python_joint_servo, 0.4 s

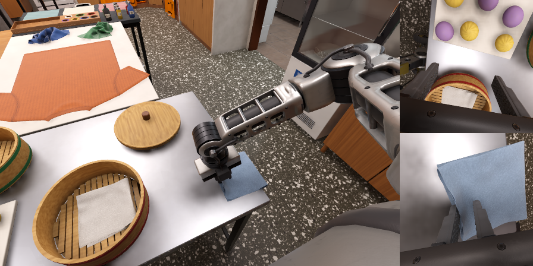R joints 76 41 -115 110 -116 79 82, 346 -215 803, -2 -27 -96, -6 -96 27, 22. L joints 117 79 -119 116 94 -86 -53, 364 362 1003, -1 0 -100, 100 3 -1, 85. Torso joints 451. Base. Head -24 48. Camera 112 -32 1323, 61 -27 -74, -41 -91 0
right.servo_j([1.330, 0.708, -2.002, 1.928, -2.028, 1.381, 1.434])
right.gripper.move(0.022)
left.servo_j([2.045, 1.383, -2.073, 2.021, 1.638, -1.506, -0.932])
left.gripper.move(0.085)
torso.move(0.451)
base.move(0.000, 0.000, 0.000)
head.move(-0.419, 0.839)

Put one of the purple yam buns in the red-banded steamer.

right.servo_j([1.336, 0.703, -1.995, 1.936, -2.019, 1.394, 1.441])
